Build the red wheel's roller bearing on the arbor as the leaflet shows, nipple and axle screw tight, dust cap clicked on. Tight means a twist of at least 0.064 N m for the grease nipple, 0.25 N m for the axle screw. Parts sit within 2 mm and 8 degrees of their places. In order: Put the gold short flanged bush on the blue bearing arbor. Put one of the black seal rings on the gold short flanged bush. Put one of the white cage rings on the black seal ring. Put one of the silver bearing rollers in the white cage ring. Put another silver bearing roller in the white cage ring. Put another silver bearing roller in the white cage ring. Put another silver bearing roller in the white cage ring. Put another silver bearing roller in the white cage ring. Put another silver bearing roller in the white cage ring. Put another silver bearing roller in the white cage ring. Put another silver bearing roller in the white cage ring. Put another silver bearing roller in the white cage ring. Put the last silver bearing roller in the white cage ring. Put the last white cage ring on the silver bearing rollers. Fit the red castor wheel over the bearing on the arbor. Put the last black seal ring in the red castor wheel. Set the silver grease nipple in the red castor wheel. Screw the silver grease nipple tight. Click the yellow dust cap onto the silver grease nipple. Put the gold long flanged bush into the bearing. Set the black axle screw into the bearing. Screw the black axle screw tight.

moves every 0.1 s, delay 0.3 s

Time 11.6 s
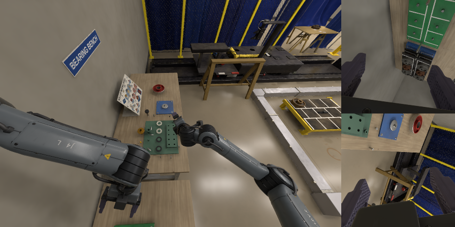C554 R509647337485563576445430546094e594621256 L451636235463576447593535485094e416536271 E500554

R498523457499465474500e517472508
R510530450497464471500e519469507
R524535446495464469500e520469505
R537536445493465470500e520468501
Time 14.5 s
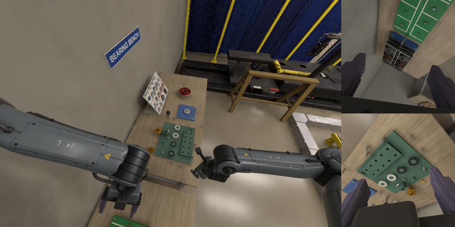C553 R536675296490596528428513432094e615586277 L452635242468576444594535493094e415535276 E500554

B529479579
B530479581
B531479582
B531479583
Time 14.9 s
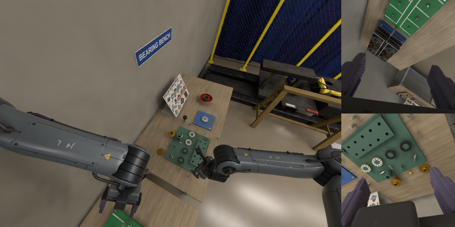C554 R536675292491596528426513434094e613586275 L450635240466576445593535491094e413535274 E500554

B531479582
B530479582
B530480580
B529480578
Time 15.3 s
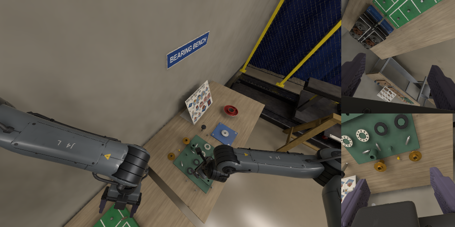C553 R534675295490596528429513431094e613586276 L450635240469576443594535495094e413535273 E500554

B528481576
B527481573
B526482568
B524483564
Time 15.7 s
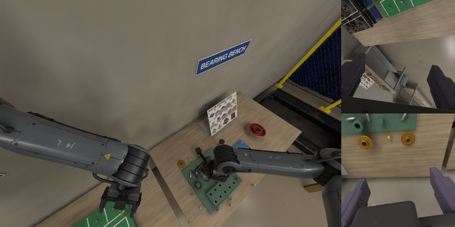C553 R540675295490596528428513431094e618587275 L455635240468576444594535494094e418536274 E500554

B522485560
B520486555
B517487549
B515488542
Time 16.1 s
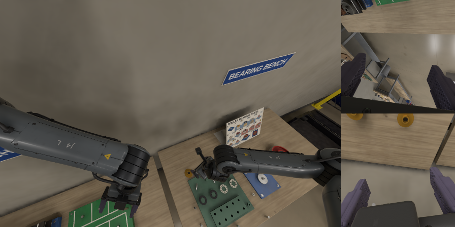C554 R536677292491596528427513433094e614589272 L451637240467576444593535492094e414537274 E500554

B513490536
B511492530
B508494523
B506496516
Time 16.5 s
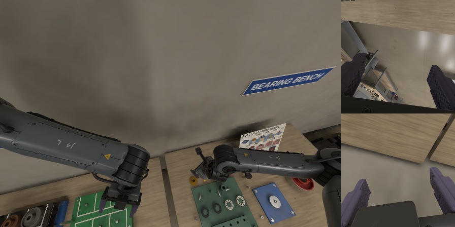C553 R543677291492596528425513435094e620589270 L456637241465576445593535489094e420538276 E500554

B503497509
hold
hold
hold
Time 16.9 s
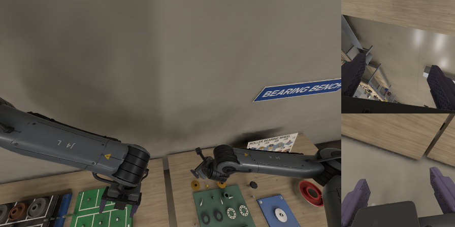C553 R538675288493596529422513439094e613587266 L449635242463576447593535485094e414536278 E500554

hold
hold
R500503500e500503500 L500503500e500503500
R500509500e500509500 L500509500e500509500
R500516500e500516500 L500516500e500516500
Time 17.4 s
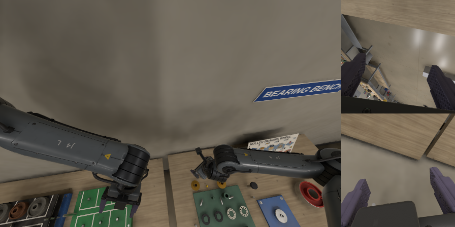C553 R538675288493596529422513439094e614587265 L448635242463576447592535484094e414536279 E500554

R500521500e500521500 L500521500e500521501
R500526500e500524499 L500526500e501525502
R500525500e500523499 L500525500e501524502
R500521500e500521500 L500521500e500521501
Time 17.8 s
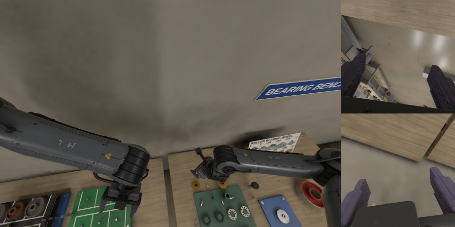C554 R538680287493596529423513437094e614590266 L450640239464576446593535486094e415539276 E500554

R500518500e500519500 L500518500e500518499
R500520499e500520500 L500520500e500519499
R500521499e500521500 L500520500e500520500
R500520500e500520500 L500519500e500520500
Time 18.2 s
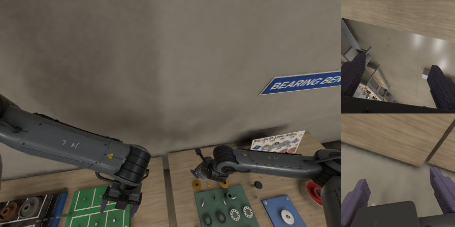C554 R540685284493596529423513438094e616595262 L451645237463576446593535486094e416544273 E500554

R500519501e500519500 L500519500e500520500
R500519500e500519500 L500520500e500520500
R500519500e500519500 L500519500e500519500
R500518500e500518500 L500518500e500518499
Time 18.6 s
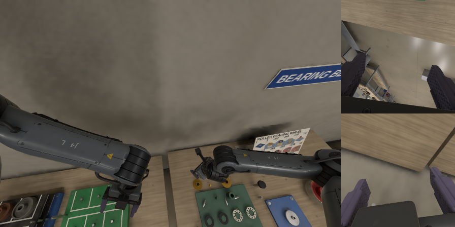C553 R543679290493596529422513439094e618589267 L453639243463576447593535485094e419538280 E500554

R500515500e500517501 L500515500e499516498
R500510500e500513501 L500510500e498511497
hold
hold
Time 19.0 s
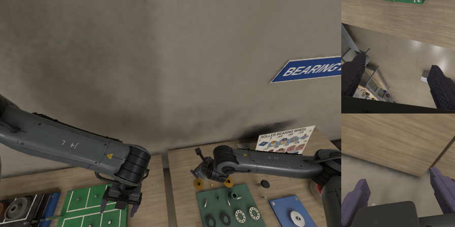C554 R544675288493596529423513437094e620587267 L456636240464576446593535486094e421536277 E500554

hold
hold
hold
E496500
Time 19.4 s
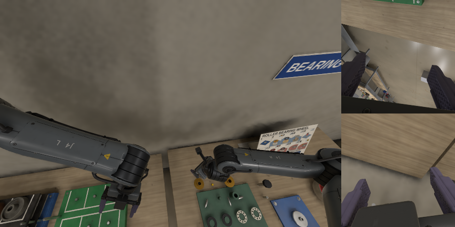C553 R539674287492596529423513437094e615586266 L451634239464576446593535487094e416534274 E500554

E480502
E451505
E418508
E388511
E366514
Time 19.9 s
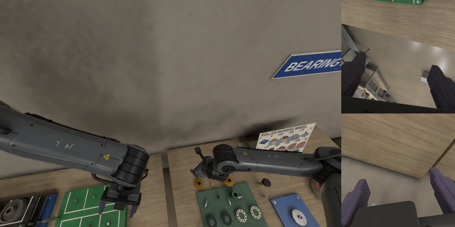C553 R539674287492596529424513436094e615586267 L451634239464576446593535488094e415534274 E497554

E356515
E359514
E374513
E400510
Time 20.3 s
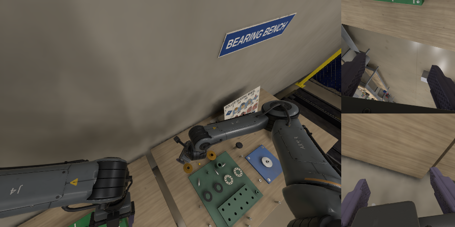C556 R518676299483596524450513414094e596588306 L452636222485576437592535520094e407536243 E469557

E434507
hold
hold
hold
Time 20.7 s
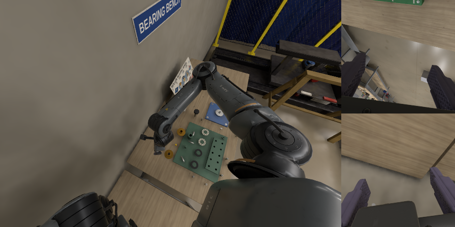C559 R476674300472596510508513401094e536585350 L464634200523576439564535568094e415534191 E437560

hold
hold
hold
R502502500500501499460
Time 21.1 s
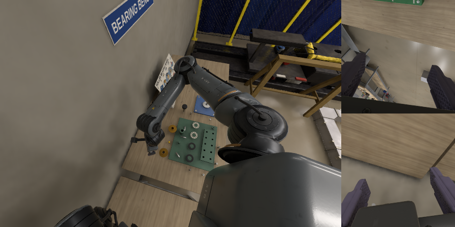C560 R469672289471596505524513404094e520583349 L475632189533576444552535578094e428532172 E434560

R509515500498506496460
R517530500495511492460
R523545500495513490500
R525554500496513490460
R526558500496513491500
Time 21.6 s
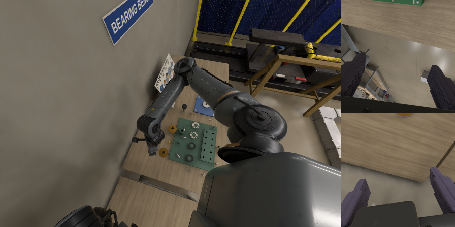C560 R473678289478597504516508402090e521587349 L475632189533576444552535578094e428532172 E434560

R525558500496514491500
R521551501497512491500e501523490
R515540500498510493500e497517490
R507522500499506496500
